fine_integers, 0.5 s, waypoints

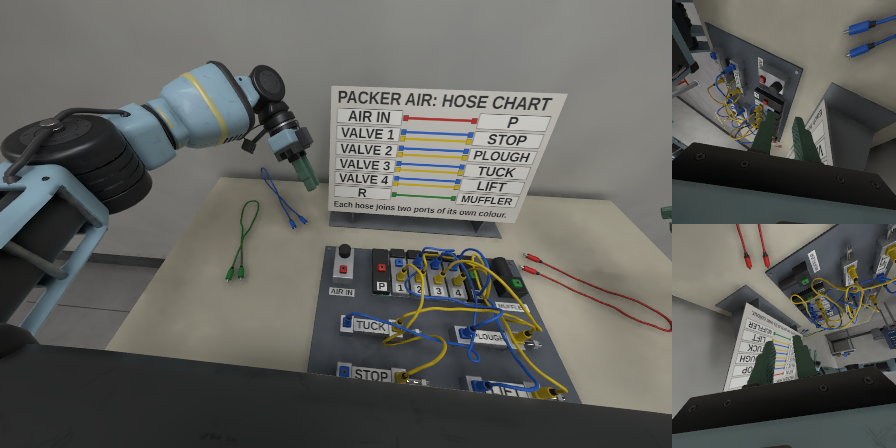R 464 -519 251, 26 70 -67, -94 34 0, 25. L 576 101 184, -40 -49 -78, 90 -5 -43, 25. Base. Head 5 50. Camera 174 7 523, 64 6 -76, 9 -100 0
46373,-51873,25120,-13651,19564,6080,2509,57608,10080,18434,19967,21332,-10265,2515,0,0,0,936,8701

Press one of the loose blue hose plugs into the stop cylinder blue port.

46394,-51895,25136,-13653,19562,6078,2509,58026,11808,16216,13560,27844,-10177,2515,-3,-9,0,936,8699
